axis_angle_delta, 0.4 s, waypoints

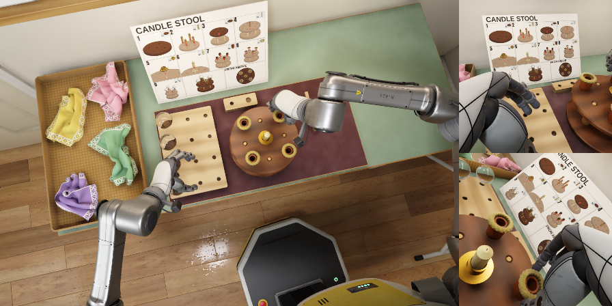R 650 -24 162, 0 -4 -100, 88 47 -2, 28, tips 13 19 134, 17 78 136, 7 48 70, -11 45 62. L 554 290 190, -8 -56 -82, -100 8 4, 71, tips 11 -7 134, 26 -95 135, 7 -94 136, -11 -43 71. Base. Camera 423 217 1087, 17 -6 -98, -30 -95 0

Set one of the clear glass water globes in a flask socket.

right position: 0.0 0.0 1.0; gripper: 3.6; thumb: -0.1 -0.4 0.0; index: 0.0 0.8 0.0; middle: 0.0 -0.1 0.8; ring: 0.0 -0.1 0.8
left position: 4.4 0.7 0.0; rotation: 0.51 0.19 0.84 13.1; thumb: 0.0 -0.1 0.0; index: 0.0 0.0 0.0; middle: 0.0 0.0 0.0; ring: 0.0 -0.1 0.0
base: 0.0 0.0 0.0
